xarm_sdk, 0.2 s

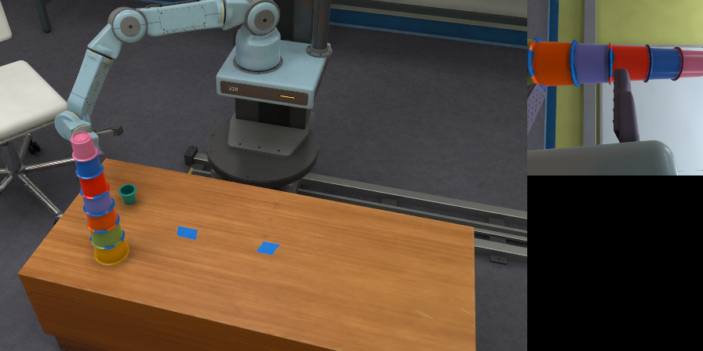R 636 -284 630, 63 78 4, -22 13 97, 72. Base. Camera 1643 444 1582, -73 -19 -66, -26 97 0
arm.set_servo_cartesian([635.9, -284.1, 630.5, 87.8, 14.3, 140.6])
arm.set_gripper_position(849)
base.move(0.0, 0.0, 0.0)

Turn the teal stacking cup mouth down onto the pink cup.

arm.set_servo_cartesian([626.8, -288.5, 608.1, 90.8, -2.2, 142.4])
base.move(-0.1, -0.3, 0.0)
